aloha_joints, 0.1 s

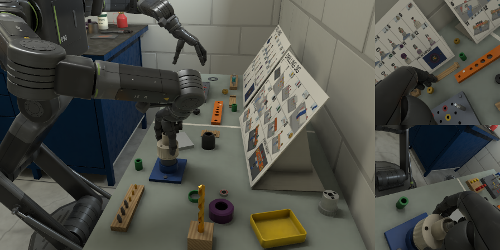R joints 80 50 -95 78 124 -80 -101, 435 -252 889, 0 0 -100, -54 84 0, 52, tips 14 13 124, 24 79 126, 6 81 125, -10 41 64, -21 39 58. L joints 73 70 -78 127 50 -70 62, 430 271 971, 0 0 -100, -100 0 0, 96, tips 15 12 123, 21 -106 124, 4 -106 125, -13 -107 122, -28 -104 102. Torso joints 326. Base. Camera 589 -980 1334, -12 88 -46, 99 13 -1
[1.276, 1.230, -1.358, 2.218, 0.879, -1.224, 1.079, 1.00, 0.015, 0.012, 0.123, 0.021, -0.106, 0.124, 0.004, -0.106, 0.125, -0.013, -0.107, 0.122, -0.028, -0.104, 0.102, 1.401, 0.865, -1.662, 1.365, 2.157, -1.402, -1.767, 0.54, 0.014, 0.013, 0.124, 0.024, 0.079, 0.126, 0.006, 0.081, 0.125, -0.010, 0.041, 0.064, -0.021, 0.039, 0.058, 0.326, 0.000, 0.000, 0.000]

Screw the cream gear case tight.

[1.276, 1.230, -1.358, 2.218, 0.879, -1.224, 1.079, 1.00, 0.015, 0.012, 0.123, 0.021, -0.106, 0.124, 0.004, -0.106, 0.125, -0.013, -0.107, 0.122, -0.028, -0.104, 0.102, 1.394, 0.922, -1.657, 1.430, 2.159, -1.289, -1.630, 0.38, 0.017, 0.040, 0.119, 0.023, 0.066, 0.123, 0.006, 0.066, 0.122, -0.010, 0.041, 0.061, -0.021, 0.039, 0.056, 0.326, 0.000, 0.000, 0.000]
